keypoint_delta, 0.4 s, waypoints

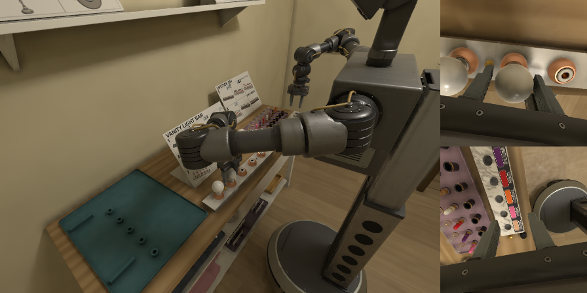R 430 541 1137, 0 100 0, 79 0 -61, 45. L 2 647 655, 0 100 0, 74 0 67, 62. Base. Camera 722, -4 59 81, 100 7 0

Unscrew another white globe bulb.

R501500500500499499500499499 L500500500507500499493500501 B500500500
